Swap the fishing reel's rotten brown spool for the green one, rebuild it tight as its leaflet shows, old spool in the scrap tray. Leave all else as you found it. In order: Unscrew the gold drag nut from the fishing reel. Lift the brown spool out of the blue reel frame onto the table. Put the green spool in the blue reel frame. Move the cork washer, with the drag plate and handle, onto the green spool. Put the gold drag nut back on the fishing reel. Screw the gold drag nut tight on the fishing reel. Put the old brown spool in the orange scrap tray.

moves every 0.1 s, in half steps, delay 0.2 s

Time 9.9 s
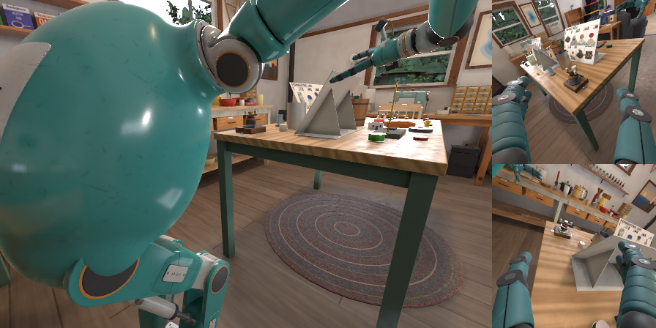C517 R579476424448523583570456556126t500425646i512574647m488574647e556439329 L427479495595525518509534406126t500575645i512426647m488426647e329520457

hold
R500494500 L500494500
R500482500e497478504 L500482500e507494505
R498468498e497460506 L498468498e514484504
R498456498502500498500e496452501 L500456498502500500500e512470504
R500446498e496452499 L500446500e509460509
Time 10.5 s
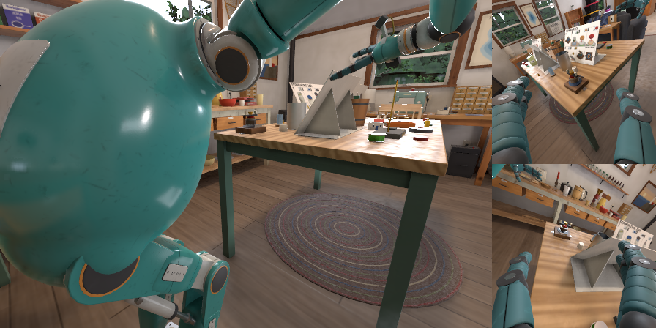C517 R579473424448523583570456556126t500425646i512574647m488574647e556437329 L427476495595525518509534406126t500575645i512426647m488426647e330519458

R500444500e496456497 L500444500500500500500e507456509
R500450500e499460494 L500452498500500498500e506460503
R500458500e501466492 L500458498e505464497
R500458498e502466490 L498458500e504460499
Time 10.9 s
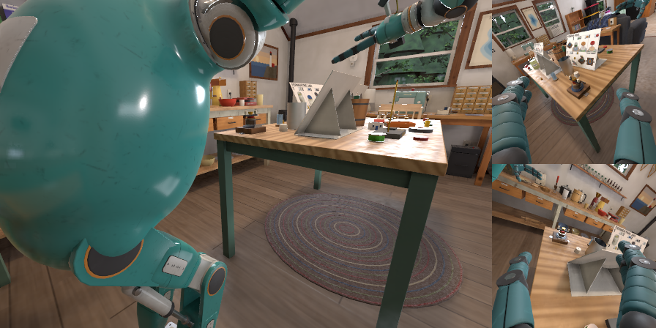C517 R579461423448522583570455556126t500425646i512574647m488574647e555427329 L427464494595524518509535407126t500575645i512426647m488426647e332510460

R498458498e504468488 L498458500e505460497
R498460500e506472487 L500460500e503460494
R500462502e508478485 L500462500e503458492
R502466502e511484483 L502464500e502458490
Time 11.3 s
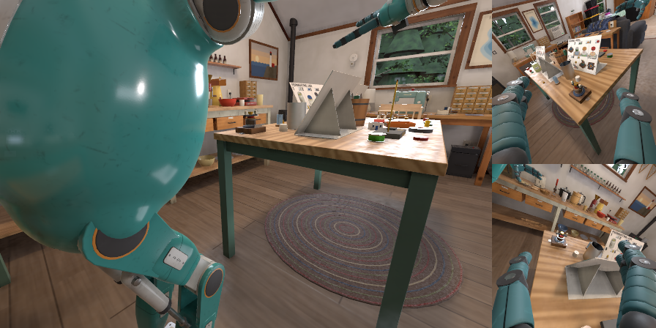C517 R579452423448522583570455556126t500425646i512574647m488574647e556419327 L427455494596523518509535407126t500575645i512426647m488426647e333501460

R502474502e513496482 L502472502500500502500e502462486
R502490502498500500500e515510484 L502490502e501474484
R503506505 L504504503498500502500e498490489
R502508502498500502500 L502506502e498498498
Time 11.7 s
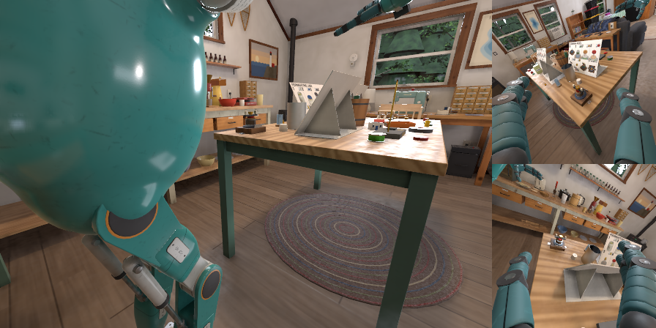C517 R579445423448522583570455556126t500425646i512574647m488574647e558416323 L427448494595524518509535407126t500575645i512426647m488426647e334492457

Le500500502
hold
hold
B502500500
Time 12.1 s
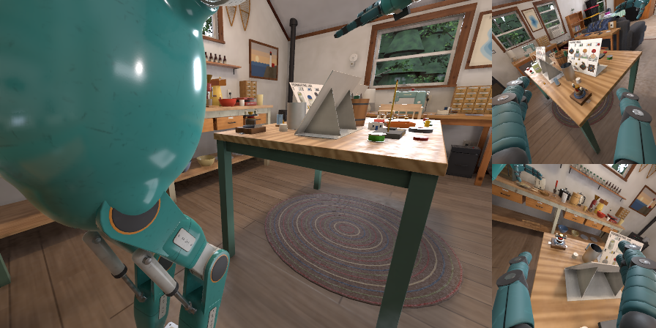C517 R579446424448523582570456556126t500425646i512574647m488574647e559418322 L427449495595525518509534406126t500575645i512426647m488426647e334491456

L500498500 B512500500
B527500501
B541499501
B549499501
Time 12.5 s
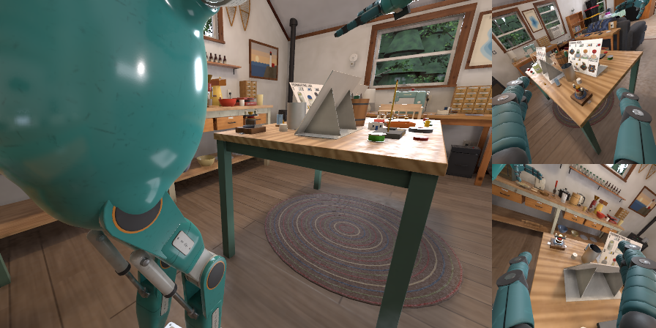C517 R580445426448523582570456556126t500425646i512574647m488574647e560418324 L428448497595524518509535407126t500575645i512426647m488426647e334491458

R503502505500500500500 B550499501
B544500501
L496498497500500500500 B532500500
R497496495 B516500500
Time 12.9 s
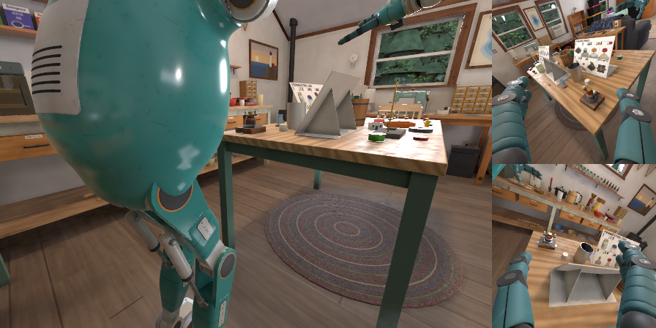C517 R592446446448523582570456557126t500425646i512574647m488574647e571418341 L440449516595525518509534406126t500575645i512426647m488426647e345491474

hold
L496494489
hold
hold
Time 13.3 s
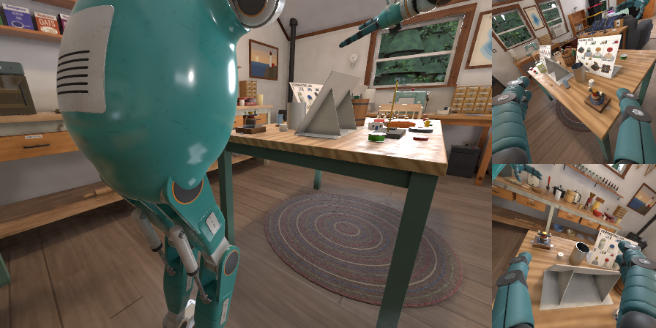C517 R595446451448523582570456557126t500425646i512574647m488574647e575418350 L443449522595525518509534406126t500575645i512426647m488426647e349491482

hold
hold
hold
hold
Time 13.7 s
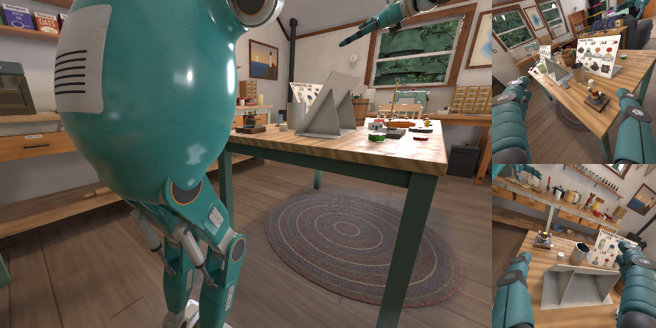C517 R595446451448523582570456557126t500425646i512574647m488574647e575418349 L442449521595525518509534406126t500575645i512426647m488426647e349491482

hold
R486508512499494494500t500501500i500499500m500499500
R468514525498486486500t500505502i500496501m500496501
R456518534497482481500t500518505i500486504m500486504
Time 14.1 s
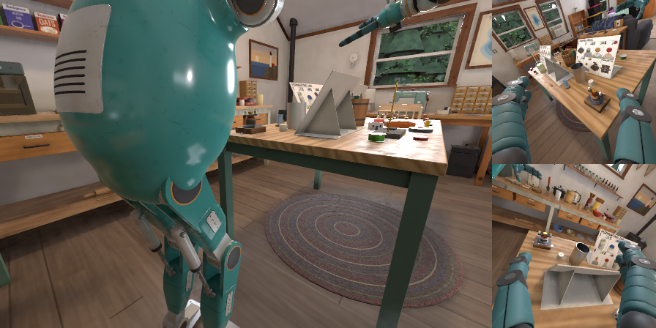C517 R594446451448524582569456557126t500425646i512574647m488574647e575418349 L442449521595525518509534406126t500575645i512426647m488426647e349491482

R449522539496480477500t500504500i500496500m500496500
R444526544494478475500i500498499m500498499
R440526545494476473500t500496497i500502498m500502498
R438526547494474473500t500500498i500499498m500499498
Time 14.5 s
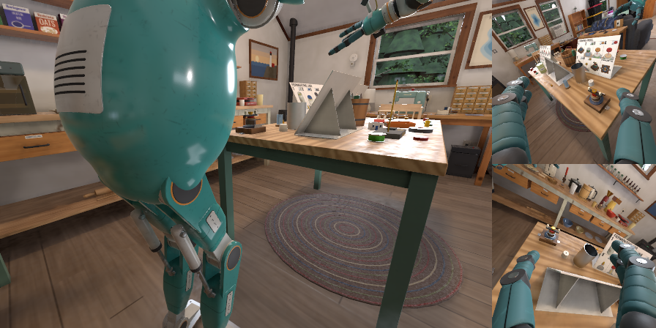C517 R584451459441535573553448567113t500435648i512565649m488565649e579425352 L442449521595525518509534406126t500575645i512426647m488426647e349491482

R438528547494476473500t500506499i500497499m500497499
R438530549496476473500t500504499i500497499m500497499
R440528547496474473500t500508500i500495500m500495500
R440528547494476473500t500502500i500495500m500495500
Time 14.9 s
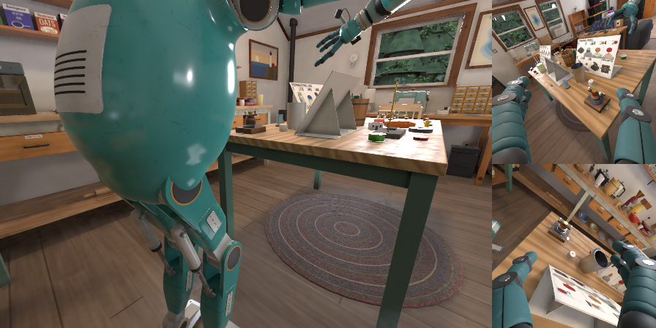C517 R570458469437550559528443578112t500435646i512564647m488564647e584436362 L442449521595525518509534406126t500575645i512426647m488426647e349491482

R438528547495476471500t500506500i500491500m500491500
R436528546495476471500t500507500i500495500m500495500
R436528546494476473500t500508500i500495500m500495500
R438528545494476473500t500507500i500495500m500495500
